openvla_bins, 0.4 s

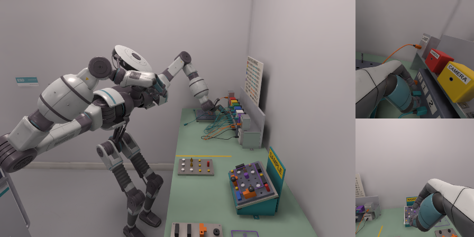R -79 -100 897, 48 52 71, 85 -9 -51, 9, tips 21 37 153, 23 79 155, 9 54 92. L 446 -46 1916, 81 56 20, -4 40 -92, 10, tips 22 -37 153, 24 -79 155, 9 -55 87. Base. Camera 786, -4 -92 -40

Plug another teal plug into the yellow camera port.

128 128 128 128 128 128 20 128 128 128 128 128 128 128 128 128 105 113 123 128 128 128 26 128 129 128 127 127 128 128 128 130 128 128 128
